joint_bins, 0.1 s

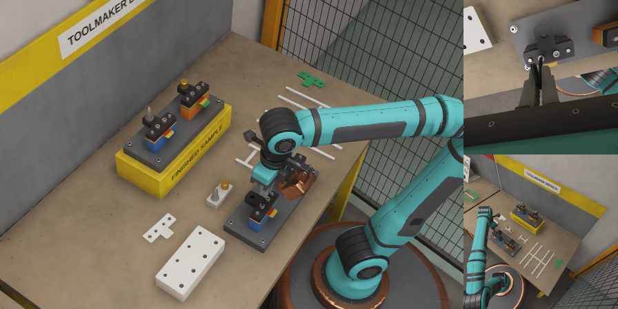R joints -35 -24 115 -1 88 -134, 352 197 170, 4 0 -100, -19 -98 -1, 6. Camera 147 1043 1292, 22 -62 -76, -91 -41 7

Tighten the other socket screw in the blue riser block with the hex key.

128 128 128 128 128 127 0
